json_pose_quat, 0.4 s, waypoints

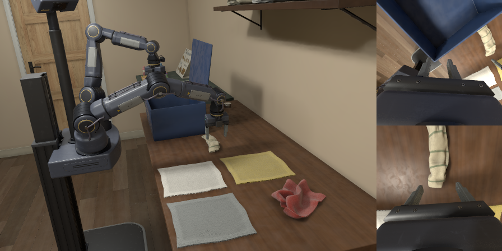R 660 -106 88, -1 24 -97, 100 1 -1, 83. L 416 190 302, 0 0 -100, 71 -70 0, 40. Base. Camera 247 -1635 711, 17 93 -33, 98 -20 -8
{"right": {"position": [0.660, -0.106, 0.088], "rotation": [0.087, -0.700, -0.704, -0.083], "gripper": 0.083}, "left": {"position": [0.416, 0.190, 0.302], "rotation": [0.001, 0.922, 0.387, 0.001], "gripper": 0.040}, "base": [0.000, 0.000, 0.000]}

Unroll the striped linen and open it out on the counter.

{"right": {"position": [0.661, -0.060, 0.083], "rotation": [0.013, -0.705, -0.709, -0.014], "gripper": 0.077}}
